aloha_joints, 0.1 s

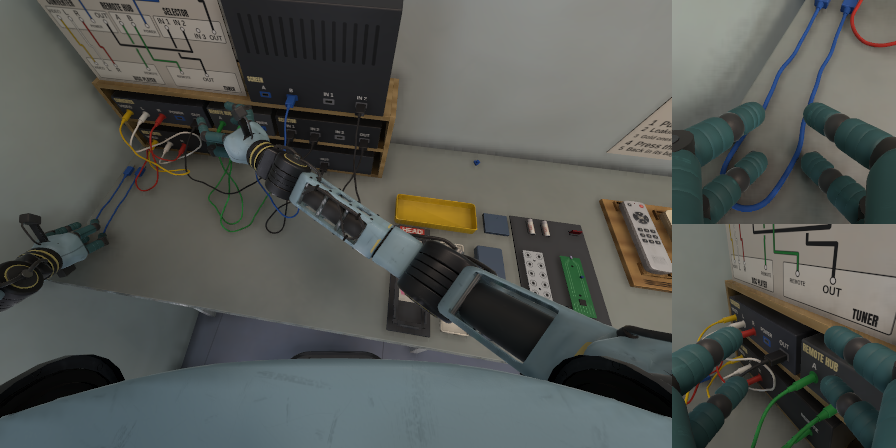R joints 38 -14 -53 61 -23 -10 136, 593 248 1015, 70 72 -4, 72 -70 0, 49, tips 19 -33 131, 19 33 131, -19 33 131, -19 -33 131. L joints 67 94 -120 91 -62 -18 -110, 428 594 832, 78 19 -59, 23 -97 0, 23, tips 19 19 131, 19 -19 131, -19 -19 131, -19 20 131. Torso joints 731. Base. Head 0 60. Camera 119 3 1414, 49 0 -87, 0 -100 0
[1.171, 1.642, -2.086, 1.596, -1.080, -0.308, -1.929, 0.20, 0.019, 0.019, 0.131, 0.019, -0.019, 0.131, -0.019, -0.019, 0.131, -0.019, 0.020, 0.131, 0.664, -0.240, -0.924, 1.063, -0.410, -0.168, 2.369, 0.44, 0.019, -0.033, 0.131, 0.019, 0.033, 0.131, -0.019, 0.033, 0.131, -0.019, -0.033, 0.131, 0.731, 0.000, 0.000, 0.000, 0.001, 1.052]

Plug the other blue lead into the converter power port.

[1.167, 1.632, -2.096, 1.586, -1.113, -0.326, -1.888, 0.20, 0.019, 0.019, 0.131, 0.019, -0.019, 0.131, -0.019, -0.019, 0.131, -0.019, 0.020, 0.131, 0.665, -0.240, -0.924, 1.063, -0.409, -0.168, 2.369, 0.44, 0.019, -0.033, 0.131, 0.019, 0.032, 0.131, -0.019, 0.032, 0.131, -0.019, -0.032, 0.131, 0.731, 0.000, 0.000, 0.000, 0.001, 1.052]
